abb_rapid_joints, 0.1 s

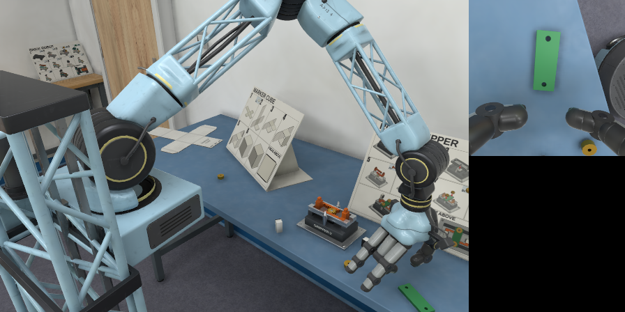R joints 18 55 -41 110 57 39 118, 466 -467 62, 0 0 -100, -85 53 0, 40, tips 0 -33 158, 30 125 157, 0 30 160, -30 124 157. Torso joints 580. Base. Camera -289 -628 717, 67 60 -44, 64 -77 -6
MoveAbsJ [17.8,54.6,-40.7,109.6,57.2,39.0,117.6], vmax, fine, tool0;
g_MoveTo 39.9;
Set_thumb [0.0,-32.7,157.7];
Set_index [30.3,124.6,156.9];
Set_middle [0.0,30.5,160.2];
Set_ring [-30.3,124.5,157.3];
Set_torso [579.8];
Set_base [0.0,0.0,0.0];

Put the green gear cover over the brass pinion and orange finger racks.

MoveAbsJ [19.5,55.9,-40.5,108.4,57.9,39.1,118.0], vmax, fine, tool0;
g_MoveTo 40.0;
Set_thumb [0.0,-32.7,158.4];
Set_index [30.3,124.4,157.2];
Set_middle [0.0,30.9,160.1];
Set_ring [-30.3,124.7,157.2];
Set_base [0.1,0.0,0.0];
